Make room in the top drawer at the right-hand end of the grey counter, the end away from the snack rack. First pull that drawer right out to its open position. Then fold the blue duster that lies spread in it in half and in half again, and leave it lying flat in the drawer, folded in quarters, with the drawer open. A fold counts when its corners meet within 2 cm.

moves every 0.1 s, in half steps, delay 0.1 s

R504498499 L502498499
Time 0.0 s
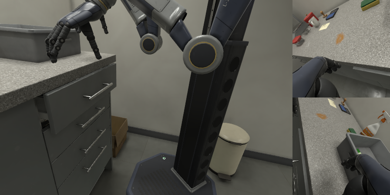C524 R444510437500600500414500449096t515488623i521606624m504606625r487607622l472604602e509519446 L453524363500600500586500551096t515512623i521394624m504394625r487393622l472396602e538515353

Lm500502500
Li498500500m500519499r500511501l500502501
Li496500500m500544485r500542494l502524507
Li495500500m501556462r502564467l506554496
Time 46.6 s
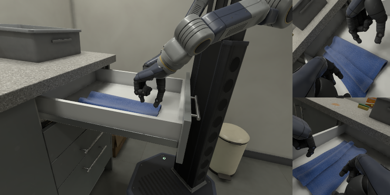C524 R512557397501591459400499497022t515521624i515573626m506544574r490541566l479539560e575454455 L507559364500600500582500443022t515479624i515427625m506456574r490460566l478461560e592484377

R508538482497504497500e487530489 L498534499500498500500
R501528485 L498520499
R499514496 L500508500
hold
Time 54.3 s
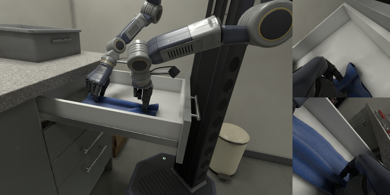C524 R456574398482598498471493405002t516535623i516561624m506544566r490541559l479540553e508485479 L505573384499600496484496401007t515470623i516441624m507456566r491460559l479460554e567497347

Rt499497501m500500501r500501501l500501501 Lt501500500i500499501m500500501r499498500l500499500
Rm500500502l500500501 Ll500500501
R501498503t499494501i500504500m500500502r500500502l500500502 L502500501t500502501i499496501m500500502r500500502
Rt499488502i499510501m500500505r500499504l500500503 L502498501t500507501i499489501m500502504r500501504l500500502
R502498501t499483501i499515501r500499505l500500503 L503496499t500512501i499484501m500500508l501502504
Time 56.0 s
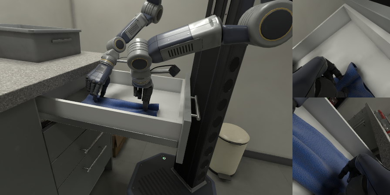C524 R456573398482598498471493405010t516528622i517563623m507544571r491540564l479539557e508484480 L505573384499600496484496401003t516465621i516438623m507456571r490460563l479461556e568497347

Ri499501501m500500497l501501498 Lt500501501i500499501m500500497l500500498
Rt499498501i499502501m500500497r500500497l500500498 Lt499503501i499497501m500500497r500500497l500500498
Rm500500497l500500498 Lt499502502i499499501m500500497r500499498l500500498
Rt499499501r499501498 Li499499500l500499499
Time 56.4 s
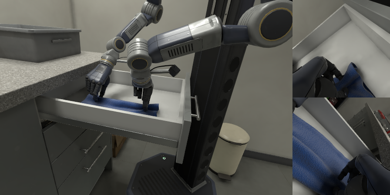C524 R456573398482598498471493405009t516529623i516563624m507544568r491540561l479540555e508484480 L505572384499600496484496401006t516467622i516435624m507456567r490460560l479460554e568497347

Rt499499501m500500501r499502500l500501500 Lt500501501i500499501m500500501r500499501l500500501
Ri500501501r500501501l500500501
R502498501t500497500i500503501 L502498501t500502500i500498500
R502496501t500492500i499508501m500499503r500500502l500500502 L502496501t500509501i500493500m499499503r499500503l501501502
R502492501t500487501i499514501m500500505r500500504l500500503 L503492499t500516501i500488501m499499504r500501505l501502503
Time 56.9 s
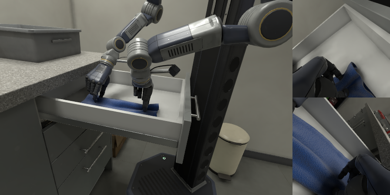C524 R456572398482598498471493405012t515527624i516565625m507544568r490541561l479540555e508484480 L505572384499600496484496401009t515469624i516433625m507456568r490459560l478460555e568497347

R502490501t499487500i499514500m500500505l500500503 L503490499t500517501i500487501m500499504
R502488501t500492500i500509500m499501504 L502490501m500500502r500501503l500500502
R502486501t500496500r500500502l500500502 L502486501m500501503r500500502l500500501
R503482499m500500501 L503482499l500500501
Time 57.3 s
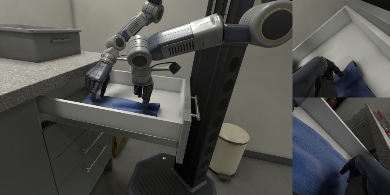C524 R456570398482598498471493405033t515514624i515580625m506544574r490541565l478540558e510484480 L505570384499600496484496401034t515486625i515420626m506456572r490460565l479462558e569497348

R502480501r500499501 L503480499l500500501
R502480501r500499501l501499501 L502480501m500500501
R503482499 L502484501l500499501
R503488499 L500490500
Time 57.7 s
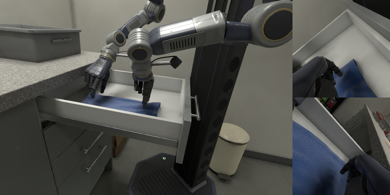C524 R456566398482598498471493405034t515513625i515580625m506544574r490540566l479540559e511483481 L505566384499600496484496401034t515487625i515419626m506456574r490460566l479462559e570496348

hold
hold
R504498499500502500500t500501500i500499500 L503498499
R516496501497508497500t500505500i500495500 L503496497500492500500t500495500i500505500
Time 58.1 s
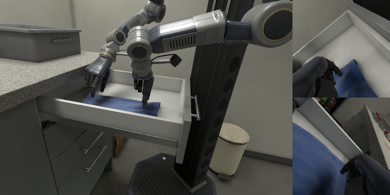C524 R456565398482598498471493405034t515513625i515580625m506544574r490540566l479539560e512483481 L505565384499600496484496401034t515487625i515419626m506456574r490460566l479461560e570496348

R530492504494516494500 L503496492502484501500
R544490508491524490500t500505500i500495500 L504494489502476501500i500505499
R552490509489530490500t500504500i500496500 L507494485500472500500t500495499i500505499
R558490511487532487500t500504499i500495499 L505494485499470502500t500491498i500510498m500500499r500500499l500500499
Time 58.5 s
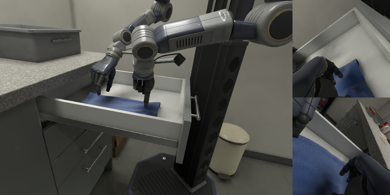C524 R463564399487599495457490410026t515518625i515575625m506543574r490540566l479539560e521482481 L505564382500600497497497400027t515483625i516425625m506456574r490460566l479461560e573496351

R556488508487532487500t501517496i502483496m500500498r500500498l500500498 L504492487501470503500t500497499i500502500m500500501r499500500l501500500
R556488508487532487500t500504499i500496499m499500500r500500499l500500499 L505492485502470501500t501488498i501511498m500500499r500500499l500500499
R556490508487532487500t501512498i501489498m500500498r500501498l500500498 L503494484500470500500t500502501i500498501m500500501r500500501l500500501
R555492506487532487500t499492502i498509502m500500501r500500501l500500501 L503494484500470500500i499497501
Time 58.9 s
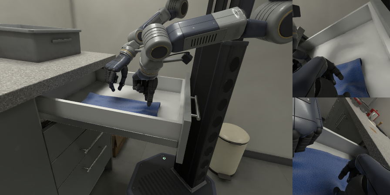C524 R477561401495599487433487427011t516528623i516565624m506543573r490540565l479539558e543476477 L506562379500600497523497403012t516473623i516434624m506457574r490460566l479461559e582493358

R554496503487532489500i499508502 L503494486502470501500
R552500501487532489500 L504498487502470501500
R551502500487532487500 L504500487500470500500
R549504498487532487500 L503500484499470502500
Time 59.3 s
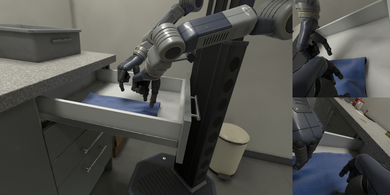C524 R487561401498598479418487445021t515522624i515572626m506543574r490540566l479539559e554471472 L507562376500600498542498409021t515478625i515428626m506456575r490460567l478461560e586491362

R550508496487530487500 L503502484501470503500
R550508496487530487500 L503504486502470501500
R550508496487532487500 L503504486500470500500
R550508496487532489500 L503504486500470500500
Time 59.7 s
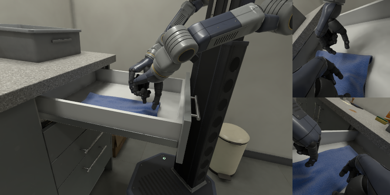C524 R499562400501595469405492470022t515521624i515572626m506543574r490540566l479539559e566464463 L507562372500600499564499424021t515478625i515428626m506456575r490460567l478461560e591488369

R548508495487532489500 L503504486500470500500e510484533
R544508496489528490500 L503502486500474500500
R539506498491524490500 L502502488502478501500
R530504498492520491500 L501502492502482501500
